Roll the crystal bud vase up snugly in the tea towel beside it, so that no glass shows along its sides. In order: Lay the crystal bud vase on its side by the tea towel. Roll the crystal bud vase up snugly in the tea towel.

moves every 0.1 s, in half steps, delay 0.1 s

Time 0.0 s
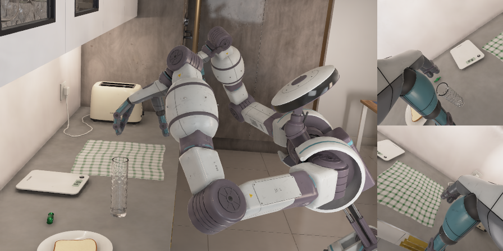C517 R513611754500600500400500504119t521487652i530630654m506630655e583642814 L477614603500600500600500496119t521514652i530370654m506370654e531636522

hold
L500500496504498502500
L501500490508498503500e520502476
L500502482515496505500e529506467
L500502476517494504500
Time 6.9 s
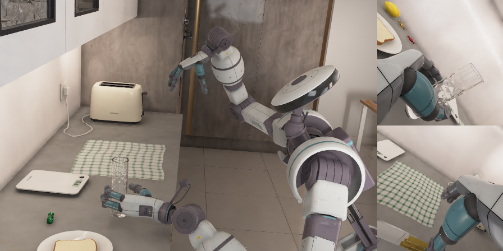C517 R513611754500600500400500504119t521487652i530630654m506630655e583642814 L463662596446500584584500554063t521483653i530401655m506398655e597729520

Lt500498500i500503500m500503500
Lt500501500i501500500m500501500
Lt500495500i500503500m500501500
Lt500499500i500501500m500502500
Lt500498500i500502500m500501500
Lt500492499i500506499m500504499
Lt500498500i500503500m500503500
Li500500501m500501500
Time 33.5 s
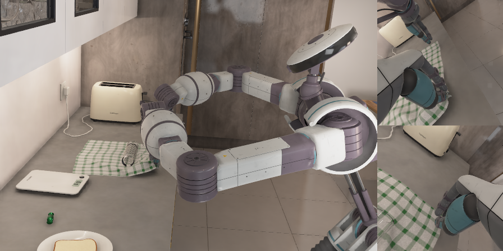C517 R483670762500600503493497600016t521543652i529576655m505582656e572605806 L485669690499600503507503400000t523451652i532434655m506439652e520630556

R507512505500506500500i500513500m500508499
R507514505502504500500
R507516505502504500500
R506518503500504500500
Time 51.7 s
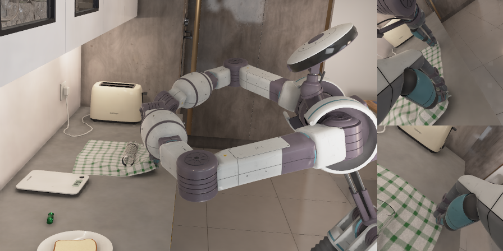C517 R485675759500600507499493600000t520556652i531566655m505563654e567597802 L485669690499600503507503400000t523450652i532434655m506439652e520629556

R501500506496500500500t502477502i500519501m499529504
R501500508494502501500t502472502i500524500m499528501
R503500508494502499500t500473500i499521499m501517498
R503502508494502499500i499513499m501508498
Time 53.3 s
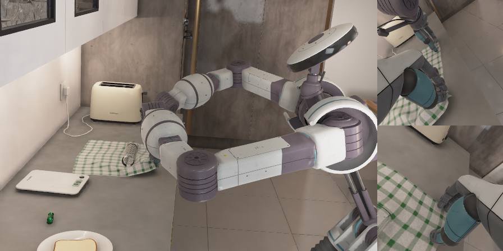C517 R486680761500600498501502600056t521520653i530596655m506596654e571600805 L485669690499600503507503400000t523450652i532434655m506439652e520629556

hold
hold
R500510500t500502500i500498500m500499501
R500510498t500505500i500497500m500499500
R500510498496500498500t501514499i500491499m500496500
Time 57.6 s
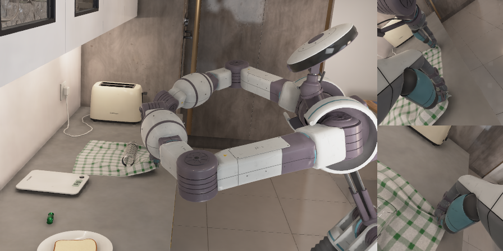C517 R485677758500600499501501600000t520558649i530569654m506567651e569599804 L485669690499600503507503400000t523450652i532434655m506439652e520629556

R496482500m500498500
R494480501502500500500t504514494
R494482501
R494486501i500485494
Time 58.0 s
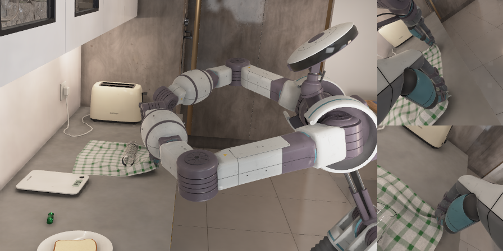C517 R484673758500600499501501600000t520558649i529569654m506567652e569597803 L485669690499600503507503400000t523450652i532434655m506439652e520629556

R494488501
R496494498t501491504i501500501m500502502
R498498498t501493504i500498501m500500502
Ri500497500m500499502
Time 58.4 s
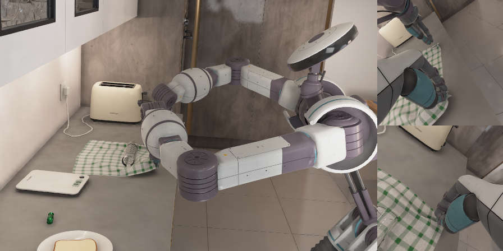C517 R483670758500600499501501600000t520557650i530569654m506567652e569596803 L485669690499600503507503400000t523450652i532434655m506439652e520629556

R500500500i500495500m500497501
Rt501499500i500498500m500500501
R500502500t501494501i500504501m500506501
R502504500500502500500t501483501i500516501m500517501
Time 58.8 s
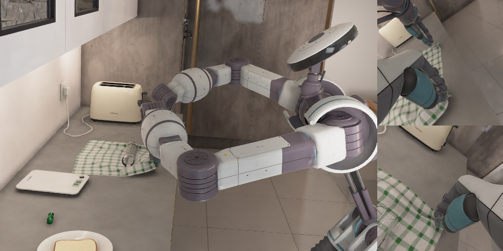C517 R483670758500600499501501600000t521550653i530566655m506566655e569596803 L485669690499600503507503400000t523450652i532434655m506439652e520629556

R504506500t500477500i500522500m500522500
R504506500500504500500t500481499m500516499
R504508500i500510499m500509499
R506510499498504500500t500496500
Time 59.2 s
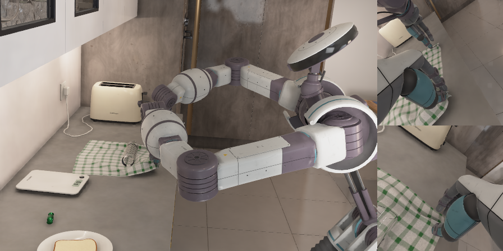C517 R484671758500600499502501600038t521529653i530587655m506588655e569596803 L485669690499600503507503400000t523450652i532434655m506439652e520629556

R506512499498504500500
R504514500500504500500
R502516500
R502516498500502498500
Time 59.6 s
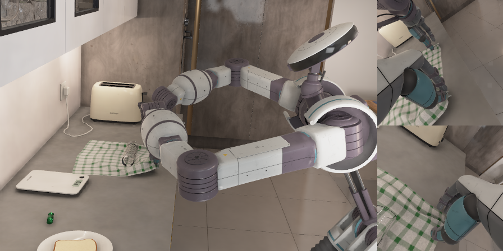C517 R485674758500600499505501600045t521525653i530590655m506591654e569597803 L485669690499600503507503400000t523450652i532434655m506439652e520629556

R502516498
R502516500
R502518500
R502516500
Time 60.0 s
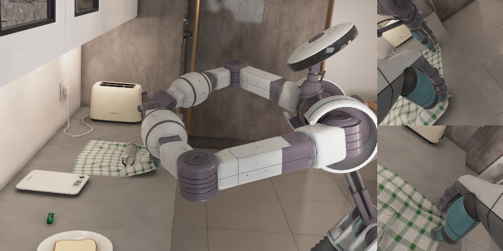C517 R485677757500600499506501600045t521525653i530590655m506591654e568599803 L485669690499600503507503400000t523450652i532434655m506439652e520629556

R500514500
R500512500
R500510500
R500510500
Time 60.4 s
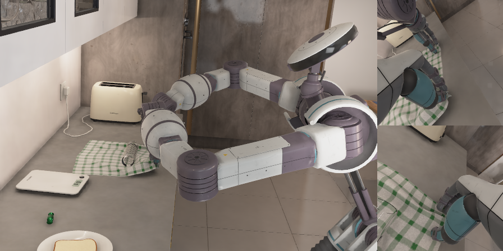C517 R485680758500600499506501600045t521525653i530590655m506591654e568600802 L485669690499600503507503400000t523450652i532434655m506439652e520629556

hold
hold
R500510498t500502500
R500510496t501508499i500496500m500498500
R500510496t501517497i500490498m500495499
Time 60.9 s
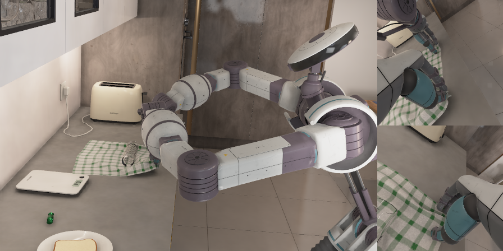C517 R485680757500600500506500600045t521525653i530591654m506591654e567600802 L485669690499600503507503400000t523450652i532434655m506439652e520629556

R499510494t502524494i500484497m500492498
R499510494t502523493i500484496m500492498
R499506494t501516496i500489498m500493499
R499504494i500493499m500495500
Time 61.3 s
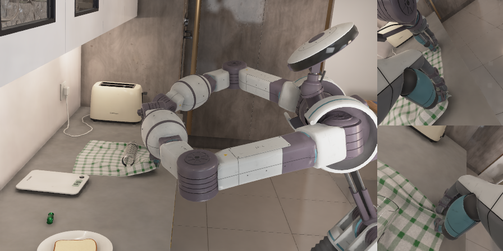C517 R485680756500600499506501600009t523549648i530575651m506583652e566600802 L485669690499600503507503400000t523450652i532434655m506439652e520629556

R501504494500500500500t500505499i500494499m500496500
R502504496t500506499i499493499m500495500
R500504496t500505499
R499504494m500497500
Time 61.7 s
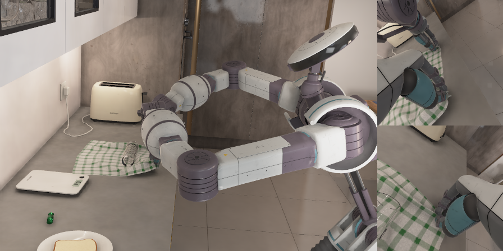C517 R485680755500600500506500600000t523554648i530572652m506576652e566600801 L485669690499600503507503400000t523450652i532434655m506439652e520629556

R499506494t501506498i500492498m500497500
R499506494t501505499i500493498
R499506494t501508498i500491498m500497500
R499506494t501512495i500489496m500496499
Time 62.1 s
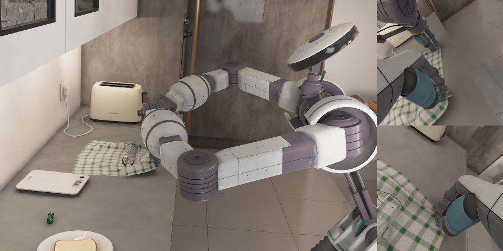C517 R485680754500600500506500600000t523554649i529572653m506572652e565600801 L485669690499600503507503400000t523450652i532434655m506439652e520629556

R499506494t501513495i500488496
R499508494t502514494i500487495m500497499
R499506494
R499506494i500486496m500498500
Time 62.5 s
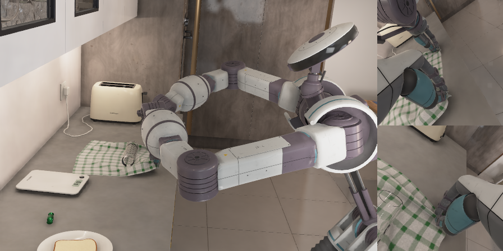C517 R485680753500600500506500600000t523555649i530571653m506569651e565600800 L485669690499600503507503400000t523450652i532434655m506439652e520629556

Rt502514495
R500506496i499486495
R500508498500500500500t502515494m501497499
Rt502516493i499485494
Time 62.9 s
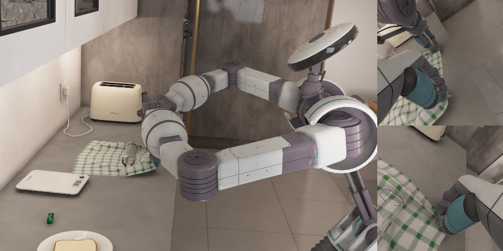C517 R485680753500600500506500600000t523555650i530570654m506568652e564600800 L485669690499600503507503400000t523450652i532434655m506439652e520629556

hold
Rm500497499
hold
Rt502516494
hold
R500506500
Rt502516493i499484494m500496499e498494498
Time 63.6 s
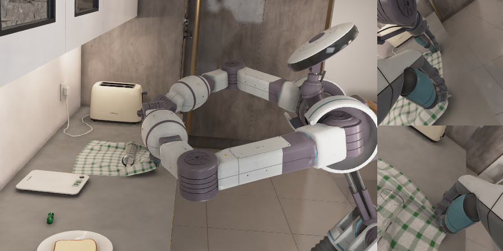C517 R485680752499600500506500600000t522556650i530570654m506568652e564600800 L485669690499600503507503400000t523450652i532434655m506439652e520629556

R500504500
R500502498
R500500500t502517493m500496498
R500496502i499484494
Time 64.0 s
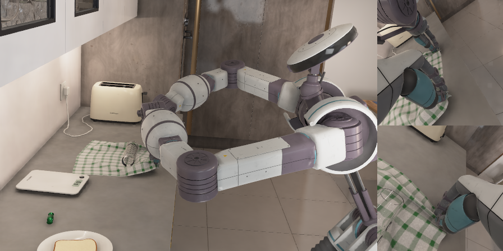C517 R485680752500600500506500600000t522556650i530570654m506567652e564599800 L485669690499600503507503400000t523450652i532434655m506439652e520630556

R500492502
R500490502m501496498
R500490500i499483493m501495498
R498488500t502517492e500480498
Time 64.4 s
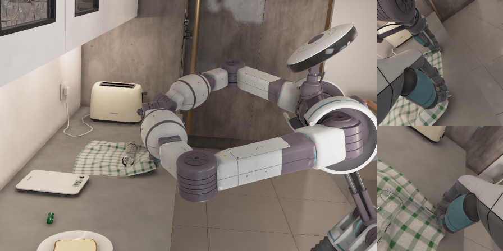C517 R485678753500600500506500600000t522556650i531569654m506567652e564599800 L485669690499600503507503400000t523450652i532434655m506439652e520629556

R496486500e498472496
R496486502e498474496
R498488502e500486498
R496484502
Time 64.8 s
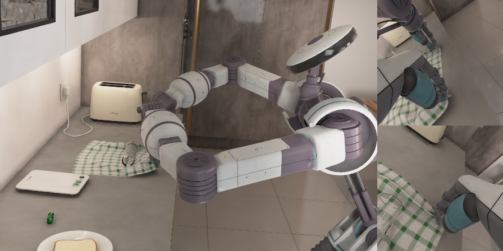C517 R485676753500600500506500600000t522557650i532569654m506567653e564595800 L485670690500600503507503400000t523450652i532434655m506439652e519630556

hold
R500498500
hold
hold
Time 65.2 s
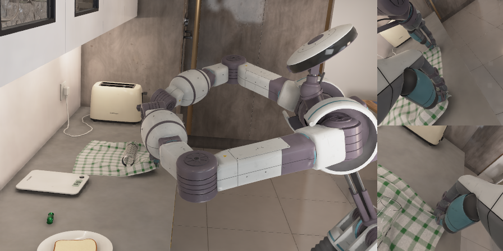C517 R484674753500600500506500600000t522557650i532569654m506567653e564593800 L485669690499600503507503400000t523450652i532434655m506439652e520630556

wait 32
R498496502 L498496500
R496490504 L496494500
R494484505 L494490501
R494482505 L492490499
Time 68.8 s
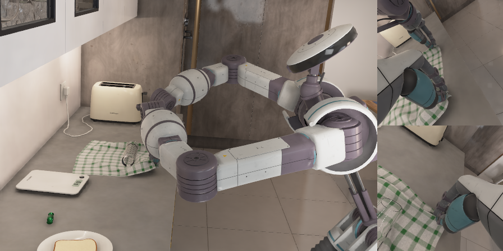C517 R484673753500600500506500600000t522558650i532568654m506567653e564593800 L484669690499600503507503400000t523450652i532434655m506439652e519629556

R492480505 L490488499
R488480505 L488486499
R486480505 L484484500
R484480506 L482484500
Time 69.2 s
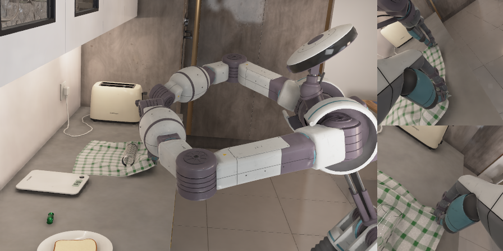C517 R482669754500600500506500600000t522558650i532568654m506567653e565592800 L483666690499600503507503400000t523450652i532434655m506439652e519628557

R483480508 L480486500
R481480508e493478491 L478486500
R479480506e491468487 L478488498
R474478505e490464485 L478488498
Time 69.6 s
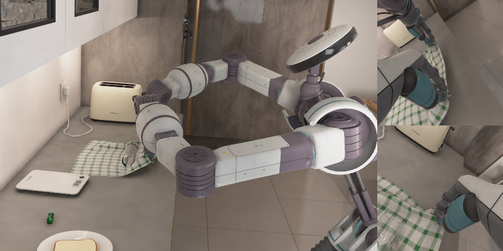C517 R479665756500600500506500600000t522558650i532568654m506567653e564589799 L479663690500600503507503400000t523450652i532434655m506439652e518627558

R474484505 L478492498
R473484507 L474490501
R470484505 L470486501
R470488505 L470492499
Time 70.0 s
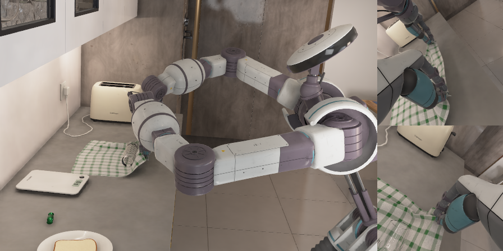C517 R473661757500600500506500600000t522558650i532568654m506567653e562585796 L474661689499600503507503400000t523450652i532434655m506439652e517626560

R470490505 L468494497e495490511
R468492503 L470494497e495490513
R466492503 L470494499e495492515
R468494503 L470496501e496496517
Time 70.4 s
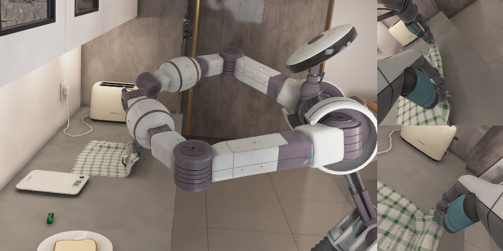C517 R467659758500600500506500600000t522558650i532568654m506567653e558584793 L467659689500600503507503400000t523450652i532434655m506439652e516624563

R472494505 L472496503e493496515
R474496503 L474496503e495496515
R476498502 L476496500e495496513
R478496500 L480494500
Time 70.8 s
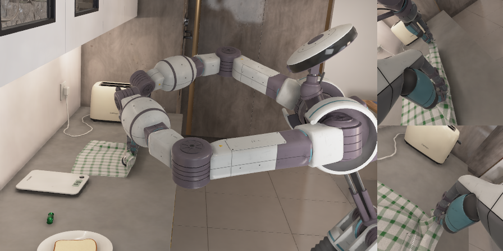C517 R461659759501600500506500600000t522558650i532568654m506567653e555584790 L462659689500600503507503400000t523450652i532434655m506439652e515624566

hold
hold
L500498500
hold
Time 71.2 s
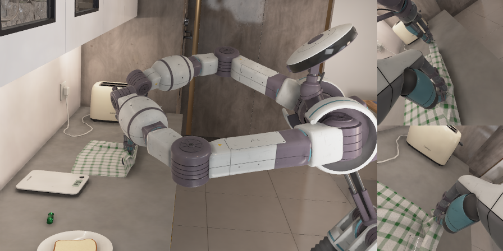C517 R458658759500600500506500600000t522558649i532568654m506567653e553583788 L459658690500600503507503400000t523450652i532434655m506439652e515623567

hold
R498500500
hold
hold
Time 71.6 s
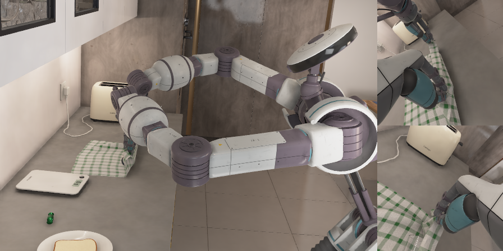C517 R458658759500600500506500600000t521558649i532568654m506567653e554583788 L459658690499600503507503400000t523450652i532434655m506439652e515623567

hold
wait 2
R494500501 L494502499
R488500499 L488502499
R484500500 L484502500
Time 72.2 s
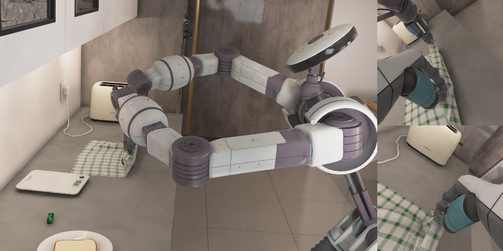C517 R458658759500600500506500600000t521558649i532568654m506567653e553583788 L459658689499600503507503400000t523450652i532434655m506439652e515623567

R482502500 L482502500
R482504502 L480504498
R480504502 L480504498
R478504502 L480504500
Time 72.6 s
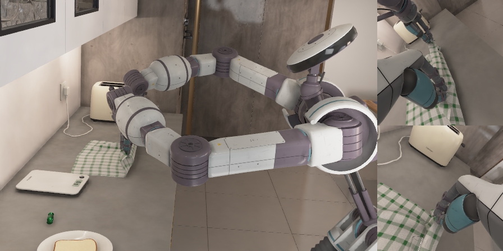C517 R454658759500600500506500600000t521558649i532568654m506567653e551584786 L455659689500600503507503400000t523450652i532434655m506439652e514624569

R478504500 L478504500
R478506500 L476506500
R478508502 L476506498
R478508502 L478508500
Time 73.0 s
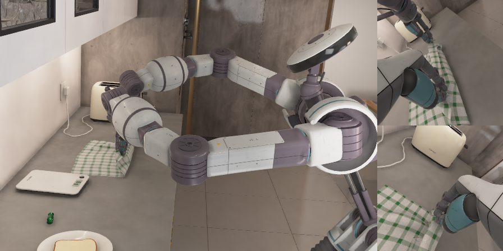C517 R450659759500600500506500600000t521558649i532568654m506567653e548585783 L450660689500600503507503400000t523450652i532434655m506439652e514624572

R478508500 L478508500
R476508500 L478508500
R476510500 L476510500e497496514
R476510500 L478512500e497496514
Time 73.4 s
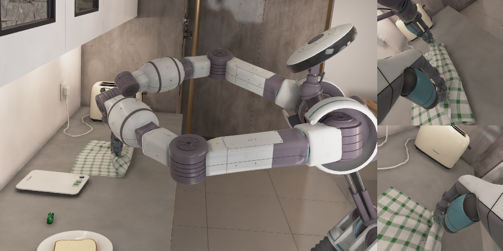C517 R445661759500600500506500600000t521558649i532568654m506567653e545586780 L446661689500600503507503400000t523450652i532434655m506439652e513625575

R476512500 L478512500e497500514
R478516500 L478516498e498504516
R478518500 L478518500e498506516
R478516498 L478518500e498504516
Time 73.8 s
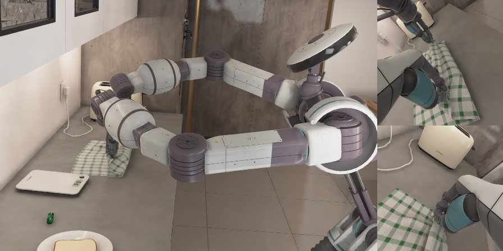C517 R440664759500600500506500600000t521558649i532568654m506567653e542588777 L441664689500600503507503400000t523450652i532434655m506439652e513625578

R482520500 L482520500
R484516500 L486518499
R488516501 L488518501
R490516499 L490518501
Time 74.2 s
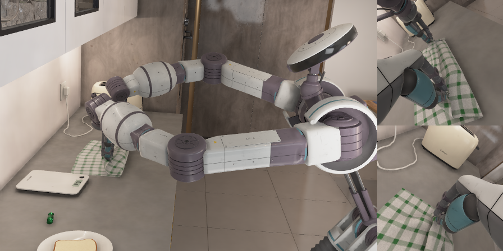C517 R436667759500600500506500600000t521558649i532568654m506567653e539590774 L437668689500600503507503400000t523450652i532434655m506439652e513626581

R492518501 L490516499
R494520501 L492516499
R494520501 L494516499
R496516500 L496516500
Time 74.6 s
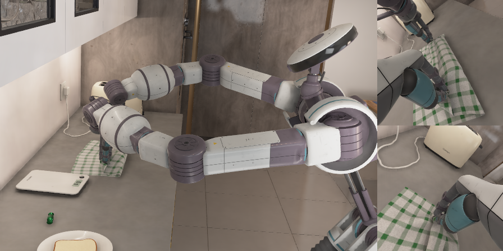C517 R435671759500600500506500600000t521558649i532568654m506567653e538592772 L435671689500600503507503400000t523450652i532434655m506439652e513628583

R496514500 L496514498
R498508500 L498508500
hold
hold
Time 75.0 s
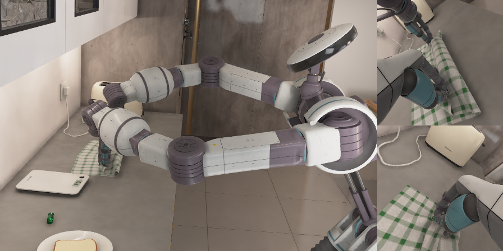C517 R434674759500600500506500600000t521558649i532568654m506567653e537594772 L434674689499600503507503400000t523450652i532434655m506439652e513629584

hold
hold
hold
hold
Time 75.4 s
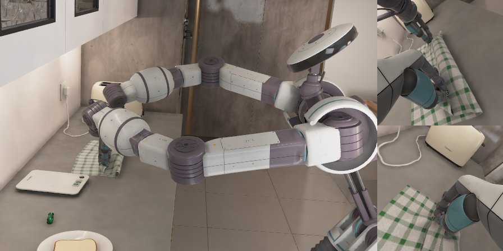C517 R434674759500600500506500600000t521558649i532568654m506567653e537594772 L435674689499600503507503400000t523450652i532434655m506439652e513629584

hold
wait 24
R500504500 L500504500
R502506500 L502506500
R502508500 L502508500
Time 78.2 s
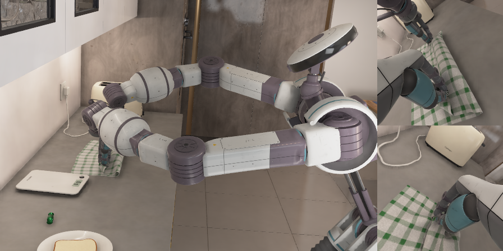C517 R434674759500600500506500600000t521558649i532568654m506567653e537594772 L435674689499600503507503400000t523450652i532434655m506439652e513629584

R502508500 L502508500
R504510500 L504510498
R504510502 L504510500
R504508502 L506510499
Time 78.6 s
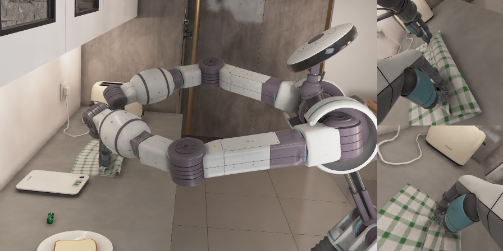C517 R434676759500600500506500600000t521558649i532568654m506567653e537594772 L435676689499600503507503400000t523450652i532434655m506439652e513630583

R506508501 L508508499
R508508501 L508508497
R510506501 L508506499
R512504501 L510506501
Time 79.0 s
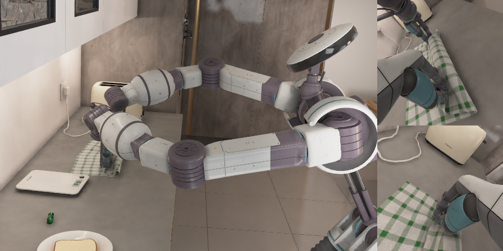C517 R436678760500600500506500600000t521558649i532568654m506567653e538595773 L436678689499600503507503400000t523450652i532434655m506439652e514632582

R512504501 L512506499
R512504501 L514504499
R512502501 L512504499
R512502501 L510502499e499496490
